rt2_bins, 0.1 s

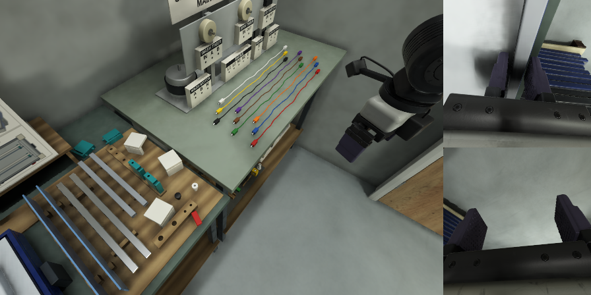R 309 -400 304, 0 0 -100, 0 -100 0, 94. L 226 484 85, 0 0 -100, -92 -38 0, 25. Base. Head -29 53. Camera 224 -36 618, 52 -29 -80, -49 -87 0

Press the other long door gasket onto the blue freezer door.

0 128 128 128 128 128 128 0 134 130 134 128 128 128 135 128 128 128 128 128
